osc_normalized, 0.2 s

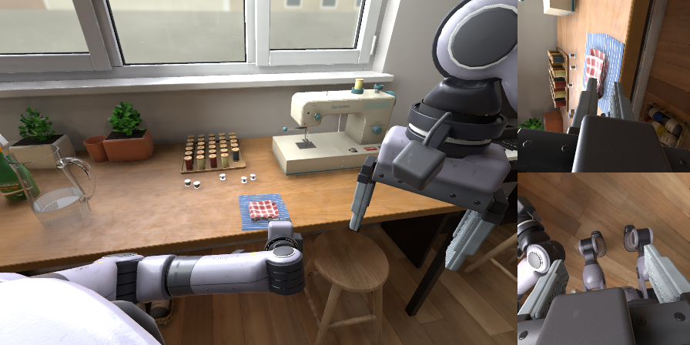R 403 27 1015, 0 0 -100, 0 -100 0, 94. L 522 266 796, 75 51 -42, -35 -24 -91, 17. Camera 132 51 1230, 70 48 -52, 57 -82 0

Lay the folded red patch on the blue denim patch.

[0.000, 0.000, 0.000, 0.000, 0.000, 0.000, -1.00, -0.055, 0.003, 0.067, -0.028, 0.040, 0.012, -0.22]
